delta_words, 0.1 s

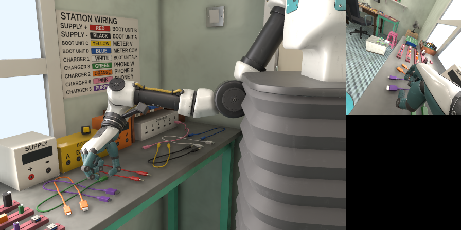R -176 329 680, 14 95 -27, -63 -13 -76, 18, tips 17 24 107, 17 70 107, 6 44 74, -9 40 66, -21 39 60. Base. Camera 361, 0 23 97, 100 0 0

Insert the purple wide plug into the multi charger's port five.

R right 10 down 18 near 8 cw 1t500500500i500501500m500500499r500500500l500500500
